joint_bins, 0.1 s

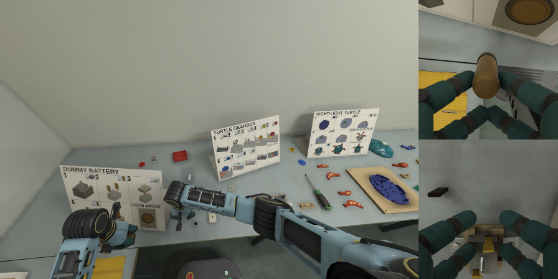R joints 36 -4 -78 71 35 -85 -18, 346 94 43, 0 0 -100, -1 100 0, 20, tips 19 -18 131, 19 18 131, -19 19 131, -19 -20 131. L joints -33 10 10 138 14 -106 97, 250 290 126, 0 0 -100, 10 -99 0, 16, tips 18 14 131, 19 -18 131, -19 -6 127, -19 5 128. Torso joints 840. Base. Camera 132 -4 742, 70 -6 -72, -8 -100 0

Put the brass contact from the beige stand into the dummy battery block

129 128 129 129 129 126 128 47 128 128 128 128 128 128 128 127 128 128 128 128 128 128 128 128 128 128 128 3 128 128 128 128 128 128 128 128 128 128 128 128 128 128 128 128
